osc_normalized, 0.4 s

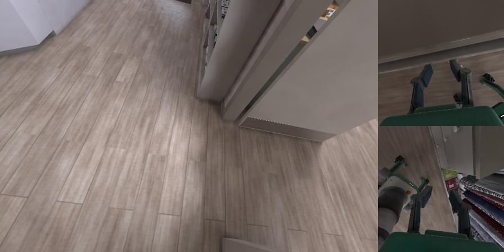R 324 -22 323, 31 -15 -94, 53 -79 30, 40. L 621 55 104, 41 -21 -89, -45 -89 0, 40. Base. Camera -3104 1062 853, -33 -41 -85, -92 36 19

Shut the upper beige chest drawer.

[0.000, 0.000, 0.000, 0.000, 0.000, 0.000, 0.31, 0.047, -0.023, 0.000, 0.000, 0.000, 0.000, 0.32, 0.000, 0.000, 0.000]
